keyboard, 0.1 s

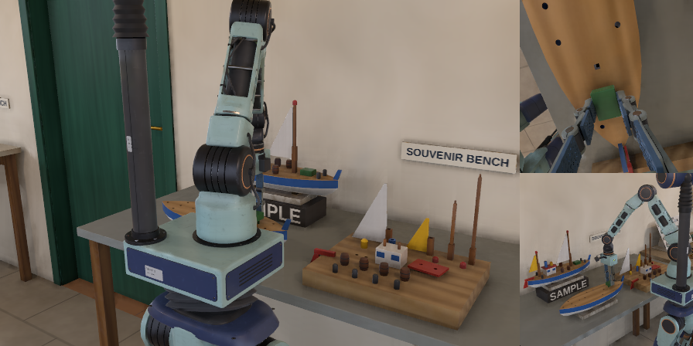R -23 521 1495, 0 100 0, 57 0 82, 35. Base. Camera 609, 0 26 97, 100 1 0

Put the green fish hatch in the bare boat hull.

> f1 x9
